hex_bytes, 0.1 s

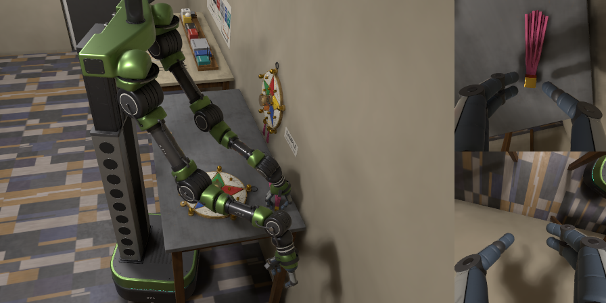R 244 1205 745, 0 100 0, -53 0 85, 46, tips 0 -32 146, 12 31 146, -12 31 147. L 276 1279 1152, -1 100 0, 98 1 -20, 33, tips 0 26 145, 12 -24 146, -12 -25 146. Base. Camera 2110, 2 64 77, 100 -4 0

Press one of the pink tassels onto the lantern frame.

800800800800800800A228008008008008008008008008007F7800819800800800BAB800800800800800800800800800800800800
